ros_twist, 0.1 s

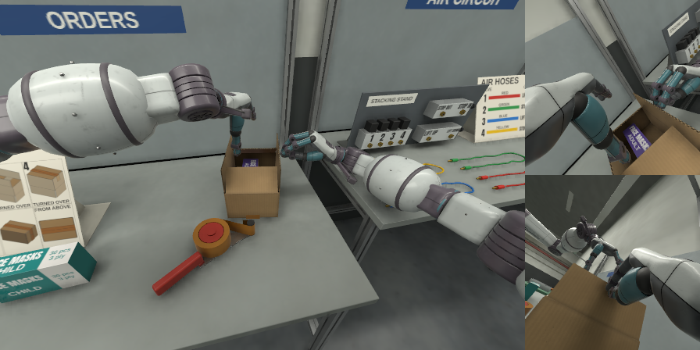R 833 -82 191, 2 95 -32, 1 32 95, 0, tips 21 57 151, 32 67 154, 6 61 153. L 818 54 280, 35 -11 -93, -89 25 -37, 119, tips 21 17 150, 29 -129 154, 6 -133 153. Base. Head 0 38. Camera 240 0 562, 79 0 -62, 0 -100 0

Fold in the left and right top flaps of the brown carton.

right_twist: {linear: {x: 0.000, y: 0.000, z: 0.000}, angular: {x: 0.00, y: 0.00, z: 0.00}}
right_gripper: {position: 0.000}
right_thumb: {thumb_x: 0.000, thumb_y: 0.000, thumb_z: 0.000}
right_index: {index_x: 0.000, index_y: 0.000, index_z: 0.000}
right_middle: {middle_x: 0.000, middle_y: 0.000, middle_z: 0.000}
left_twist: {linear: {x: 0.025, y: 0.004, z: -0.059}, angular: {x: 0.04, y: 0.47, z: 0.25}}
left_gripper: {position: 0.119}
left_thumb: {thumb_x: 0.000, thumb_y: 0.000, thumb_z: 0.000}
left_index: {index_x: 0.000, index_y: 0.000, index_z: 0.000}
left_middle: {middle_x: 0.000, middle_y: 0.000, middle_z: 0.000}
cmd_vel: {linear: {x: 0.000, y: 0.000}, angular: {z: 0.00}}
head: {pan: 0.00, tilt: 0.00}
